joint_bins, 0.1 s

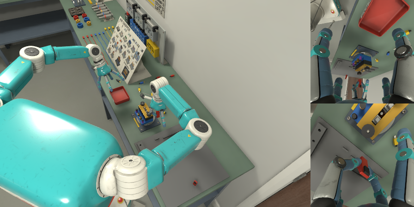R joints 63 40 -61 88 74 -91 99, 491 -187 145, -1 0 -100, 73 -68 -1, 9, tips 0 -11 122, 80 0 120, 0 12 122, -82 0 119. L joints 80 37 -87 58 -58 66 61, 567 137 167, -8 -44 -90, 81 49 -32, 126, tips 0 73 123, 73 0 123, 0 -73 123, -73 0 123. Torso joints 580. Base. Camera -145 -409 1057, 59 22 -77, 39 -92 3

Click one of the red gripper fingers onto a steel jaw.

134 117 127 117 126 127 127 0 128 128 128 128 128 128 128 128 128 128 128 128 128 128 128 128 128 128 128 255 128 128 128 128 128 128 128 128 128 128 128 128 128 128 128 128
